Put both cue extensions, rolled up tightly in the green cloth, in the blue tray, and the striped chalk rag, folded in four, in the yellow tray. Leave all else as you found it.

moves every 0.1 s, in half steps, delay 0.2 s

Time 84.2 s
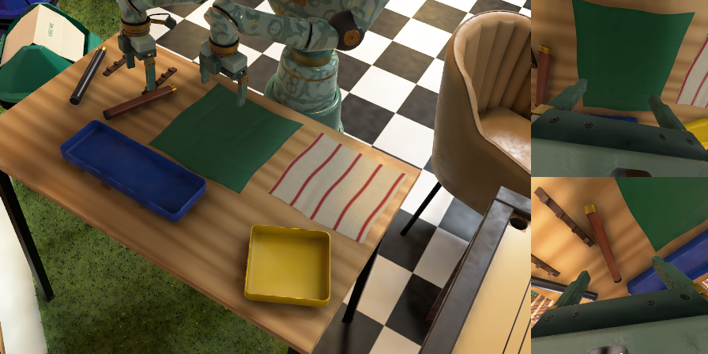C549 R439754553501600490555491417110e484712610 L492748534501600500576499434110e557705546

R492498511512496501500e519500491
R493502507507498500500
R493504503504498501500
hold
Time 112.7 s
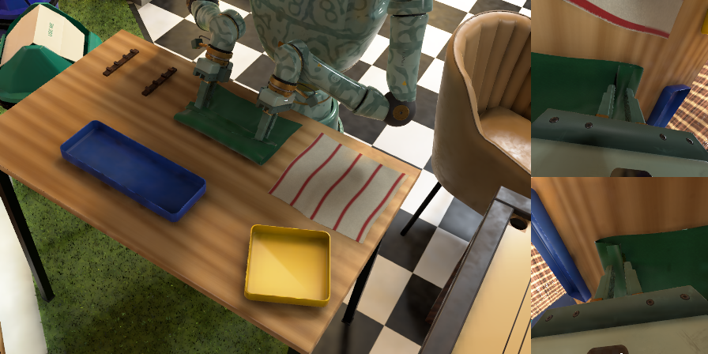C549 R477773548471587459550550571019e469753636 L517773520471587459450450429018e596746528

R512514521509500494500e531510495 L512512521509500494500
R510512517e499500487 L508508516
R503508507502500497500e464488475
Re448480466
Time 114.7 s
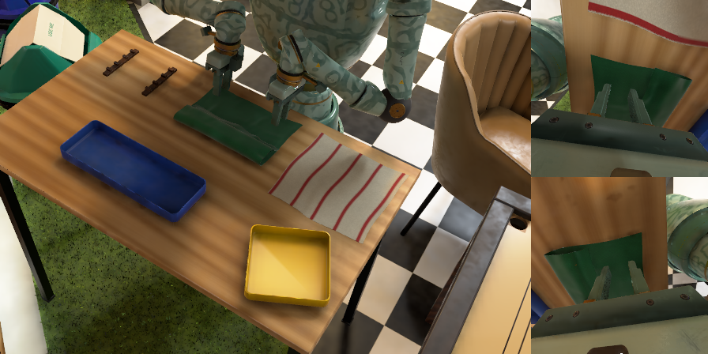C549 R491774569495600493557509582033e435729620 L531774541494600492443490419032e595747530

R505504513 L507500515
R498504503
hold
hold
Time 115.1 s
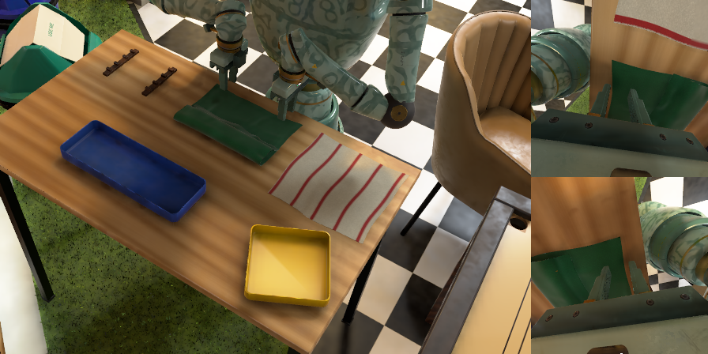C549 R494774573500600500557500582033e435729620 L534774545500600500442500418032e594744523

hold
L496500502
L496498502
hold
L497500500
hold
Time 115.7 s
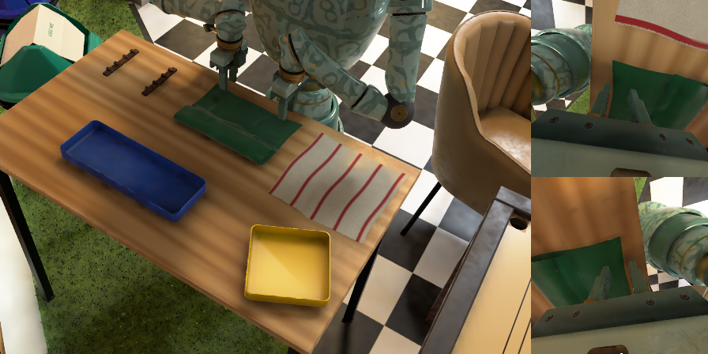C549 R494774573500600500557500582033e435729620 L534773545500600500442500418032e594743523

hold
R489516492 L494514498e540504513
R483528486 L493528495e544508517
R485538487 L495532494e546508518
R491540491 L496528495e544506517
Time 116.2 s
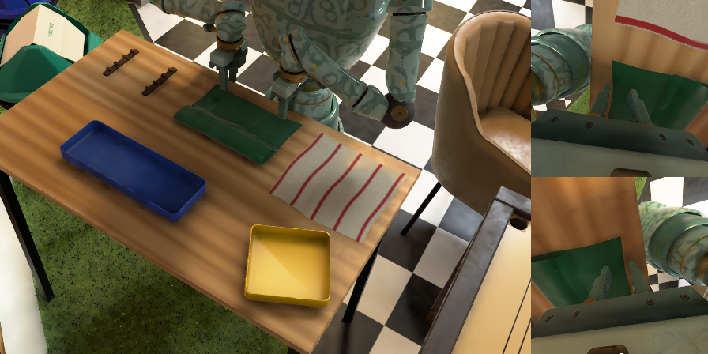C549 R493775572500600501557500582033e436729621 L534775544500600500442500418032e595744524

R493534495 L496526499e542502513
R494526498498500499492 L496524499500498500492e540500509
R490518493 L490514493
R486518488501500498490 L488510486500500500490
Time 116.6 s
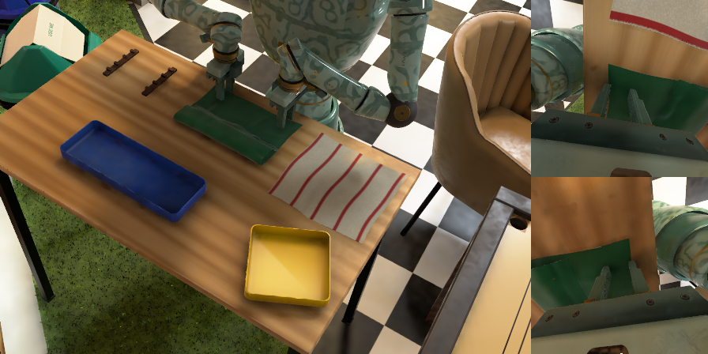C549 R492781570500600500557500582029e437732623 L534781544500600500442500418032e597745526

R483518486 L486510485
R485518487500500500493 L488510486500500500492
R485518490 L489510488
R487518491 L490510490
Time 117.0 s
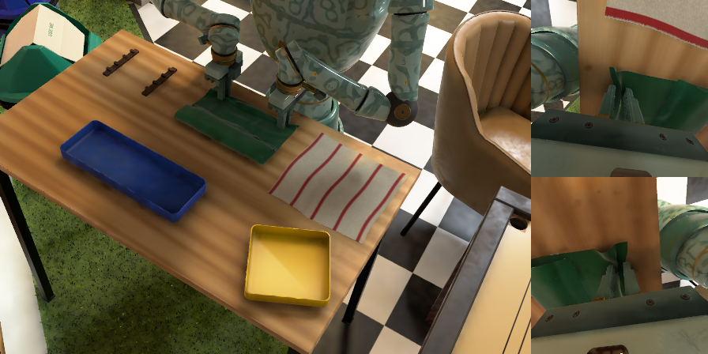C549 R491781568501600500557499582009e437731622 L533781542500600500442500418008e596745525

R489516492 L491510491
L495508494
R491514499 L495506497
R491512499 L495504497500500500495
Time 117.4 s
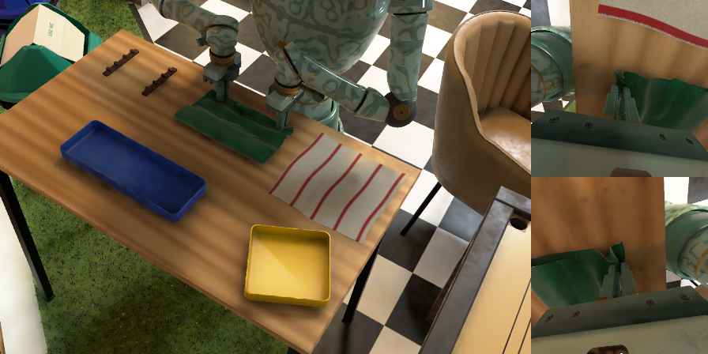C549 R490781567501600500557499582008e437731621 L532781541500600500443500418008e595744525

R491508499 L497500498
R493504500502502501495 L497498498
L496498499
R494504501500500500500
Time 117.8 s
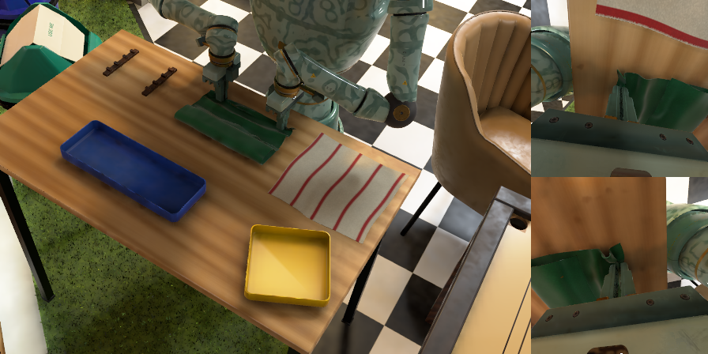C549 R490781567500600501557499582003e437731621 L532781540500600500442500418002e595744524

hold
R496506499
hold
hold
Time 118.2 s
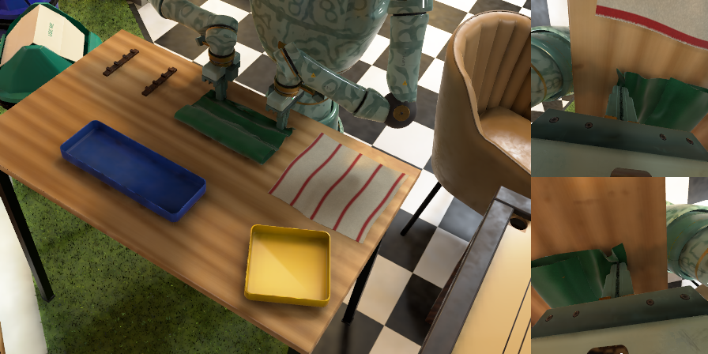C549 R490781567500600500557500582003e437731621 L532780540499600500442500418002e595744524

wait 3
R496506502
hold
hold
R497506500
hold
R497502500 L497498500
R500488503 L494484498
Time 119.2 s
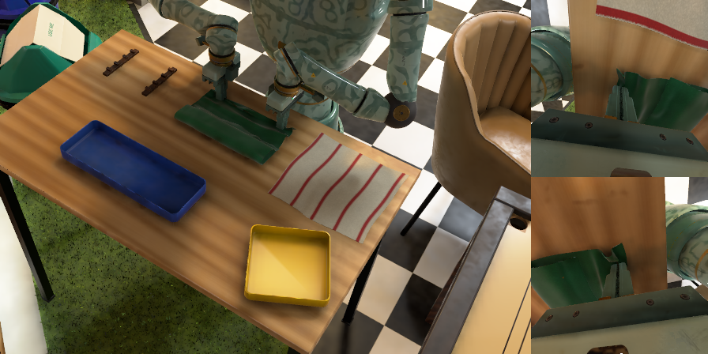C549 R490781567500600500557500582003e437731621 L532781540499600500442500418002e595744524

R500470503 L489466495e510472461
R496452495 L487448491501500498500e501454437
R488442486 L484438484e495436423
R478444472504500498500 L477442474505500496500e495432428
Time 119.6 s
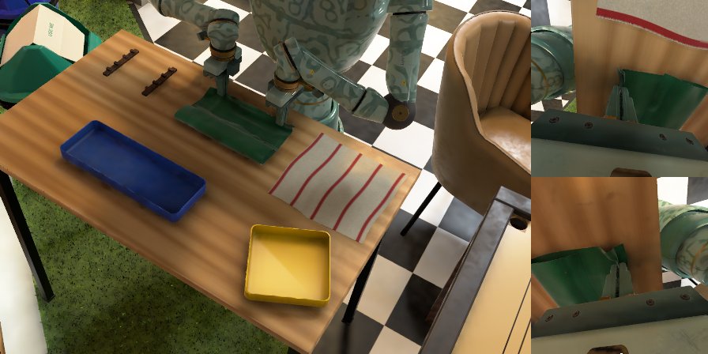C549 R490774567500600500557500582003e435728619 L530773539499600500443499418002e591739516

R471452462508500496500 L469448464509500494500e496440446
R463458452510500493500 L463454452510500493500e497452459
R457464443511500491500 L457460443511500491500e498458469
R453478435514500490500 L451476438514500490500e496468478
